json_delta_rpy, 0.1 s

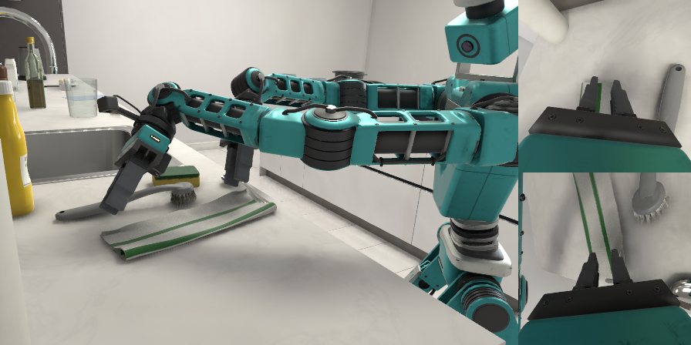R 505 251 967, -9 63 -77, 70 -51 -50, 26. L 643 444 967, 9 76 -65, 70 -51 -50, 26. Camera 287 962 1210, 23 -93 -30, -97 -25 4

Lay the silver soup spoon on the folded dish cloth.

{"right": {"position": {"x": 1.3, "y": -12.1, "z": 12.1}, "rotation": {"roll": -0.5, "pitch": -0.8, "yaw": 0.0}, "grip": 0.33}, "left": {"position": {"x": -2.8, "y": -10.9, "z": 8.1}, "rotation": {"roll": -1.3, "pitch": 1.1, "yaw": -2.8}}}
